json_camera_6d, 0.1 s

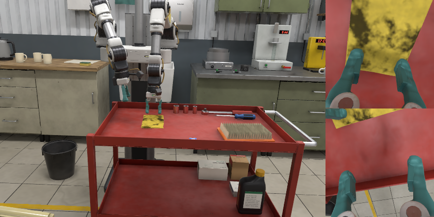R -166 -54 1238, 14 95 29, 1 29 -96, 72. L -45 11 1316, -3 99 12, -100 -3 0, 44. Camera 1252, 3 -96 -29
{"right": {"position": [-0.166, -0.054, 1.238], "rotation": [0.990, -0.138, -0.036, 0.005, 0.291, -0.957], "gripper": 0.072}, "left": {"position": [-0.045, 0.011, 1.316], "rotation": [0.000, 0.116, -0.993, -0.999, -0.033, -0.003], "gripper": 0.044}}

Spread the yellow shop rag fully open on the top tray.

{"right": {"position": [-0.166, -0.054, 1.238], "rotation": [0.990, -0.138, -0.036, 0.005, 0.291, -0.957], "gripper": 0.072}, "left": {"position": [-0.045, 0.016, 1.318], "rotation": [0.000, 0.115, -0.993, -0.999, -0.033, -0.004], "gripper": 0.044}}
